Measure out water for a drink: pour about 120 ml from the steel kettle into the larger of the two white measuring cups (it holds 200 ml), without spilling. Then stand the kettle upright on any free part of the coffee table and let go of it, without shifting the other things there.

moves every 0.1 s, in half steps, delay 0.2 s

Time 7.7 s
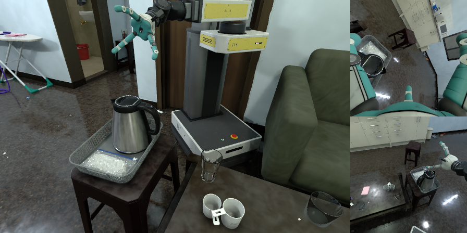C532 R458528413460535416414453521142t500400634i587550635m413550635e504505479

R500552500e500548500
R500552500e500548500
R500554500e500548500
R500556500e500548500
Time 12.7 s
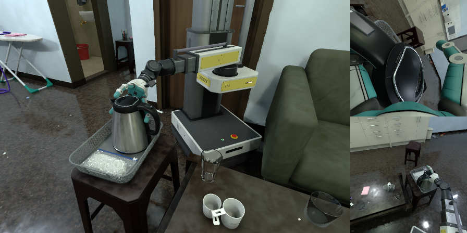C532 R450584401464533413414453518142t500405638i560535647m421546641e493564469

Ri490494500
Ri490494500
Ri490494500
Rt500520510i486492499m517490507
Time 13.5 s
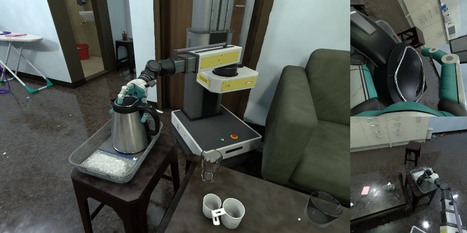C532 R450584401464533413413453518114t500418645i528516644m432544645e493564469

Ri484491493m535465504
Ri485492493m534464504
R498498500t500536506i486493494m533463505
R498488500t500536506m533462504e502484498
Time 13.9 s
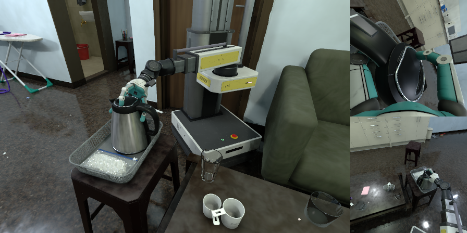C532 R450583400465532412413454518106t500419646i522513643m437545646e493564469

R500470502m532461504e502468498
R502454502i490496496m532461504e504456501
R502444502i496499499m533462504e504450501
R502444500i500501501m533462504e502452500
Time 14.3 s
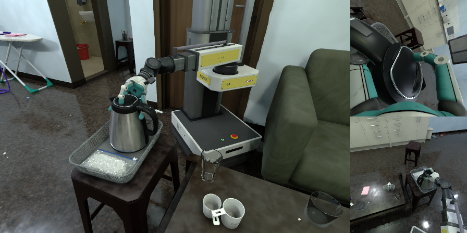C532 R450579400464532412414453519099t500421646i515508640m435542646e493561469

R502442502t500533506i502502502e502452502
R504446503e502452502
R503450505t499533506m533461504e502452502
R502458502t500535506i492494494m538464504e500452500
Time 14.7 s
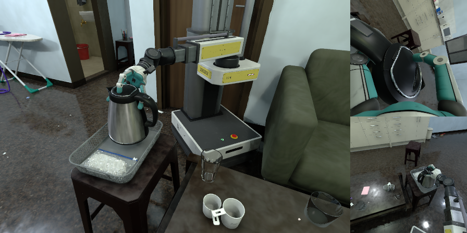C532 R450568400464530412414453519101t500420646i515510641m434541646e493551469

R500472502e498464498
R500490502506500499500t500534506i496498498m536462504e499486496
R502502502506500499500t500533506i498501500e498502498
Re500506498
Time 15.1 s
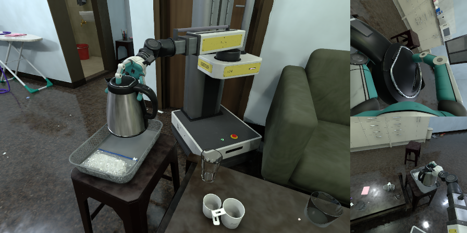C532 R450560400464532412414453519100t500420646i513508640m433541646e493541469

hold
Rt500533506i499501500
R502504500
R509504494504498499500t500532506i500501501m535461504
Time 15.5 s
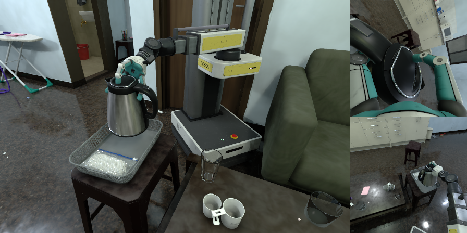C532 R450560400464532413414453518100t500420646i513509641m433541646e493540469

R521504486502496498500e509510487
R536502473502492498500e516510481
R546504462502490498500e522510474
R559502451504486499500t500533506i493494494m539462504e528508465
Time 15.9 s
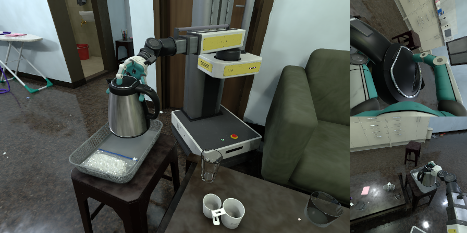C532 R453561398465532412413453517101t500420646i514510642m433541646e494540468

R571502443502484498500e533510458
R578502438502482498500t500532506i500500499m536461503e536510454
R580504439502482498500i501502501m536460503e536510452
R578502438504482499500e536508452
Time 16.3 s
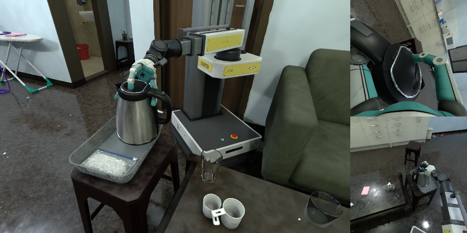C532 R465560387474532409412453508099t500420646i513508640m433541646e499540461

R580502439504482499500e536508452
R579502441504482499500e536508452
R581504443502482498500e536510452
R583502445503482495500i493494495m539462503e536510452
